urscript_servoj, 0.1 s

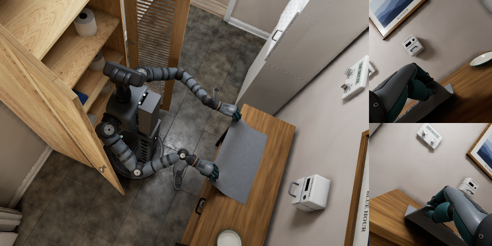R joints -61 44 -126 84 -5 -38 -62, -565 -267 937, -72 -2 -69, -69 -2 72, 0, tips 16 38 125, 23 50 126, 3 50 125, -12 47 122, -28 48 110. L joints -59 22 -130 83 11 -55 -61, -566 149 936, -72 7 -69, 69 -7 -72, 0, tips 16 -37 125, 23 -52 126, 4 -49 125, -13 -47 121, -28 -49 109. Torso joints 603. Camera -346 549 2402, 4 -39 -92, -91 -39 13
servoj([-1.0658, 0.7685, -2.1913, 1.4730, -0.0796, -0.6613, -1.0787]) # right
rq_move(255) # right
set_thumb([0.016, 0.038, 0.125]) # right
set_index([0.023, 0.050, 0.126]) # right
set_middle([0.003, 0.050, 0.125]) # right
set_ring([-0.012, 0.047, 0.122]) # right
set_little([-0.028, 0.048, 0.110]) # right
servoj([-1.0241, 0.3884, -2.2679, 1.4497, 0.1933, -0.9683, -1.0636]) # left
rq_move(255) # left
set_thumb([0.016, -0.037, 0.125]) # left
set_index([0.023, -0.052, 0.126]) # left
set_middle([0.004, -0.049, 0.125]) # left
set_ring([-0.013, -0.047, 0.121]) # left
set_little([-0.028, -0.049, 0.109]) # left
set_torso([0.603])

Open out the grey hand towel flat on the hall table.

servoj([-1.1363, 0.8055, -2.1894, 1.5406, -0.1571, -0.7209, -1.0362]) # right
set_thumb([0.017, 0.057, 0.118]) # right
set_index([0.020, 0.038, 0.121]) # right
set_middle([0.004, 0.045, 0.123]) # right
set_little([-0.027, 0.049, 0.110]) # right
servoj([-1.0847, 0.3868, -2.2809, 1.5069, 0.1630, -1.0641, -1.0183]) # left
set_thumb([0.017, -0.056, 0.118]) # left
set_index([0.020, -0.040, 0.122]) # left
set_middle([0.005, -0.044, 0.123]) # left
set_ring([-0.013, -0.048, 0.121]) # left
set_little([-0.028, -0.050, 0.109]) # left
